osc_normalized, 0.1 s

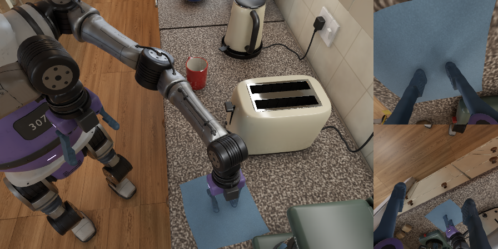R 444 33 253, 0 0 -100, 0 100 0, 100. L 715 182 19, 17 -12 -98, 56 83 0, 36. Camera 794 -61 713, -39 45 -81, 77 64 -1

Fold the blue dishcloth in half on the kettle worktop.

[0.000, 0.000, 0.000, 0.000, 0.000, 0.000, -1.00, 0.002, 0.001, 0.004, 0.000, 0.000, 0.000, 0.48]
